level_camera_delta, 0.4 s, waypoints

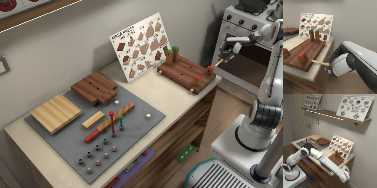R 521 993 1312, -45 83 -32, -71 -11 69, 2, tips 21 49 176, 23 81 178, 9 64 89, -14 61 79, -31 59 72. Base. Camera 1070, 0 71 71, 100 -1 0

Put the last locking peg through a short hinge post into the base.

R493546494501500499498t504525492i504475490m500499501r500500500l501500500 B500500500
